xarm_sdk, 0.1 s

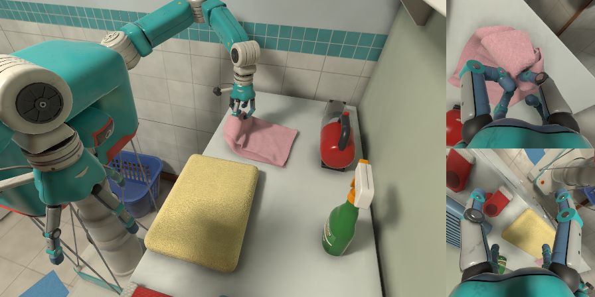R 341 -232 227, 0 0 -100, 0 100 0, 126, tips 0 -73 123, 72 0 123, 0 72 123, -72 0 123. L 440 329 84, -1 0 -100, -99 13 1, 6, tips 0 5 121, 19 0 91, 0 -14 122, -20 0 91. Camera 609 -388 568, -23 72 -66, 95 31 0
right.set_servo_cartesian([340.6, -232.1, 227.0, -180.0, -0.1, 180.0])
right.set_gripper_position(850)
right.move_thumb(0.0, -72.5, 123.2)
right.move_index(72.4, 0.0, 123.3)
right.move_middle(0.0, 72.4, 123.3)
right.move_ring(-72.4, 0.0, 123.3)
left.set_servo_cartesian([440.5, 329.1, 84.4, 179.3, -0.3, -97.3])
left.set_gripper_position(41)
left.move_thumb(0.0, 5.5, 121.2)
left.move_index(19.0, 0.0, 90.8)
left.move_middle(0.0, -14.0, 122.4)
left.move_ring(-19.7, 0.0, 90.5)

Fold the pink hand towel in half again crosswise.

right.set_servo_cartesian([340.7, -232.3, 226.9, -180.0, 0.0, 180.0])
left.set_servo_cartesian([475.7, 327.4, 88.4, 179.3, -0.2, -97.3])
left.set_gripper_position(0)
left.move_thumb(0.0, -1.3, 117.0)
left.move_index(18.7, 0.0, 91.5)
left.move_middle(0.0, -3.0, 117.0)
left.move_ring(-19.8, 0.0, 90.5)
